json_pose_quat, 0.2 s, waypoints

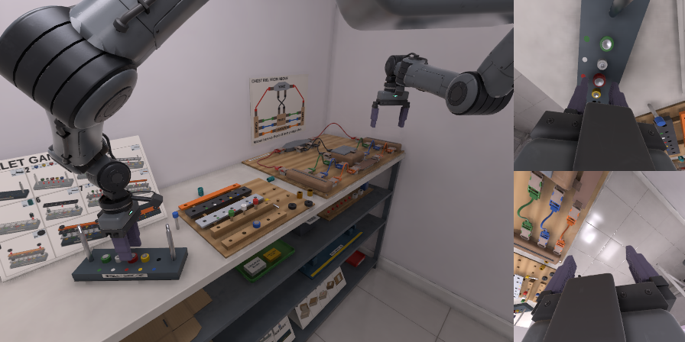R 590 -188 256, 0 0 -100, 0 -100 0, 94. L 68 607 61, 0 0 -100, 100 7 0, 40. Base. Camera -407 239 490, 91 8 -40, 8 -100 -2
{"right": {"position": [0.590, -0.188, 0.256], "rotation": [0.000, -1.000, 0.000, 0.000], "gripper": 0.094}, "left": {"position": [0.068, 0.607, 0.061], "rotation": [0.000, -0.681, -0.732, -0.001], "gripper": 0.040}, "base": [0.000, 0.000, 0.000]}

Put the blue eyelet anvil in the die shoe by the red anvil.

{"left": {"position": [0.077, 0.598, 0.097], "rotation": [0.000, -0.680, -0.733, -0.002]}}
